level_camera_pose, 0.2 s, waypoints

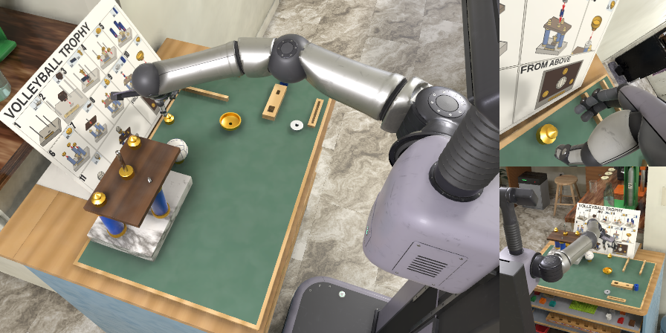R -215 787 729, 0 100 0, 7 0 100, 42, tips 13 12 105, 20 67 105, 6 67 105, -8 33 56. Base. Camera 866, 0 83 56, 100 1 0
R446697432500600500507500600042t500500500i500500500m500500500r500500500 B500500500

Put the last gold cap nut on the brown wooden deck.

R446700433500600500507500600042
